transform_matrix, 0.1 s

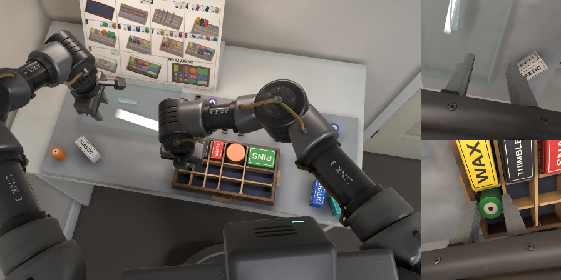R 441 114 60, 0 0 -100, -25 -97 0, 30. L 593 338 132, 0 0 -100, -97 25 0, 44. Base. Camera 103 57 1113, 35 -2 -93, -8 -100 -1
right matrix: 0.969 -0.246 -0.001 0.441 -0.246 -0.969 -0.002 0.114 -0.001 0.002 -1.000 0.060; gripper: 0.030
left matrix: -0.245 -0.970 -0.002 0.593 -0.970 0.245 -0.002 0.338 0.002 0.002 -1.000 0.132; gripper: 0.044
base: 0.000 0.000 0.000

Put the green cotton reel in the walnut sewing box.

right matrix: 0.970 -0.245 -0.001 0.441 -0.245 -0.970 -0.001 0.114 -0.001 0.001 -1.000 0.057; gripper: 0.026
